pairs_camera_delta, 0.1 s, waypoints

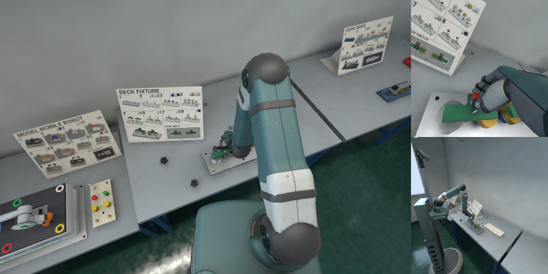R 88 42 975, -22 47 86, 14 -85 50, 10, tips 16 33 124, 24 57 125, 6 57 126. Base. Head 2 58. Camera 947, 0 -53 -85

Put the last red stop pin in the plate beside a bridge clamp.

position x=+1 y=+1 z=+2 rotation rx=-0.1 ry=-0.2 rz=-0.1 grip=-10 thumb thumb_x=+0 thumb_y=+13 thumb_z=-4 index index_x=-2 index_y=-7 index_z=-3 middle middle_x=+0 middle_y=-9 middle_z=-4 | base forward=+0 left=+0 turn_left=+0.0 | head pan=+0.0 tilt=-0.2
